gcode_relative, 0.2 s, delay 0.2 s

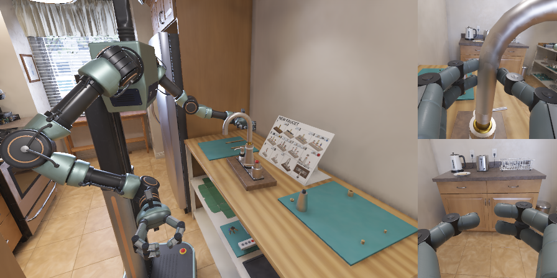R 212 -582 1100, 36 -93 -7, -93 -36 0, 16, tips 0 -17 130, 12 16 130, -12 16 130. L 593 106 1143, 11 -99 5, -99 -11 3, 20, tips 0 19 145, 12 -18 146, -12 -18 146. Base. Camera 305 -923 1498, 6 93 -37, 100 -8 -5

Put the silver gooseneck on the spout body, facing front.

T1 G91 G1 X0.0 Y0.0 Z0.0 A0.0 B0.0 C0.0 S16.3
T2 G91 G1 X-0.3 Y0.5 Z-3.9 A0.0 B0.0 C0.0 S5.0
